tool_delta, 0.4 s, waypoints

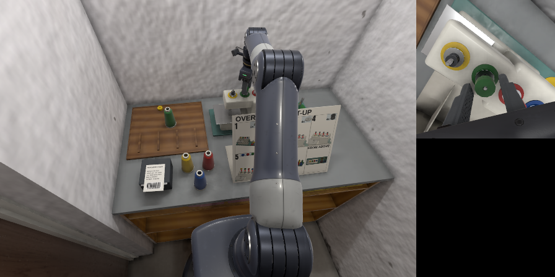R 168 598 706, 0 100 0, 49 0 87, 40. Base. Head -7 54. Camera 818, 0 81 59, 100 0 0

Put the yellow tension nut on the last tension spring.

R502500490500500500500 B500500500 E500500
